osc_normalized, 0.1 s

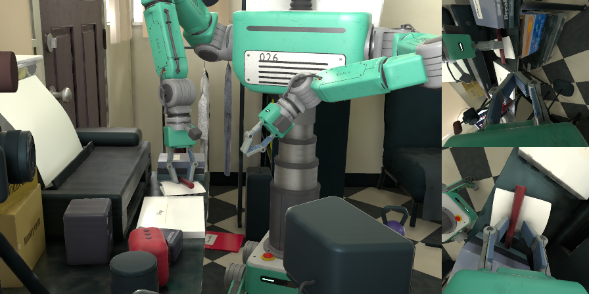R 454 -191 28, 13 12 -98, 67 -74 0, 26. L 389 -41 100, 46 -56 -69, -46 51 -73, 0. Base. Camera 1575 359 448, -90 -36 -26, -37 93 1

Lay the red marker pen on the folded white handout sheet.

[-0.002, 0.004, 0.002, 0.000, 0.000, 0.000, 0.56, 0.000, 0.000, 0.000, 0.000, 0.000, 0.000, 1.00, 0.000, 0.000, 0.000]
